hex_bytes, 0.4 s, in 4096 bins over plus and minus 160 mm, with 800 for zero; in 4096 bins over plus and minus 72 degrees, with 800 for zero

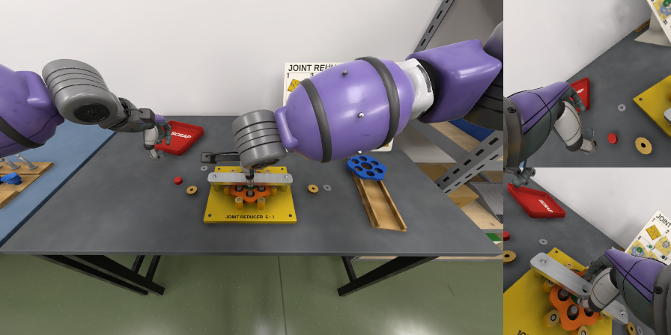R -3 341 305, 0 100 0, 1 0 100, 28, tips 15 25 124, 23 68 125, 6 68 125, -10 42 56. L -239 296 362, 0 100 0, -1 0 -100, 20, tips 16 -22 107, 17 -72 108, 6 -44 74, -10 -41 66. Base. Head 0 45. Camera 413, 0 71 71, 100 0 0

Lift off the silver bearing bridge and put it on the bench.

7FD7EF6C6800800800DC0800800800800800800800800800800800800800800800800800800C8E800800800800800800800800800800800800800800800800800
